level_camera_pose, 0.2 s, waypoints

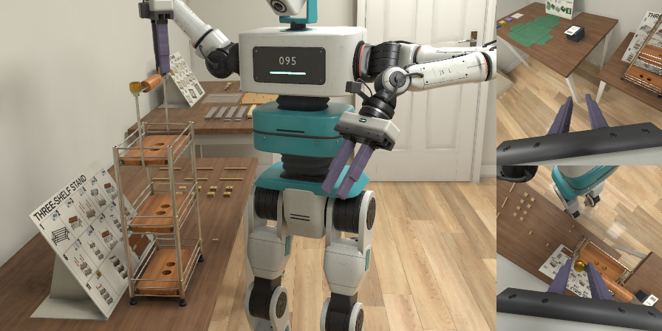R -223 186 1406, 0 100 -1, 36 -1 -93, 38. L 162 405 1066, -52 77 -38, -60 0 80, 32. Base. Camera 729, -1 31 95, 100 4 0
R444547601500600499536499407038 L541601517448577462440500580032 B500500500

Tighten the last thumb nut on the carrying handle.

R444546601500600500589500455038 L541601517447576462441500581032
